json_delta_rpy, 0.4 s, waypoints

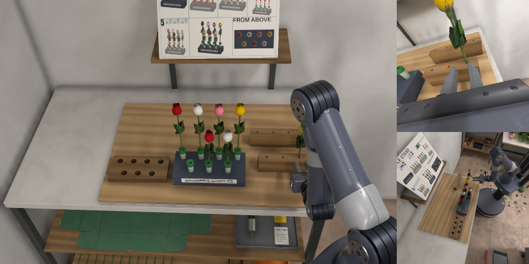R 416 -182 907, 75 -59 -29, -62 -78 0, 24. Base. Camera -80 624 2014, 55 -42 -72, -65 -76 -5

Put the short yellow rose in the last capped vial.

{"arm": {"position": {"x": 13.6, "y": -20.1, "z": -9.4}, "rotation": {"roll": -0.1, "pitch": 0.0, "yaw": 0.0}}, "base": {"forward": -0.1, "left": -0.2, "turn_left": 0.0}}
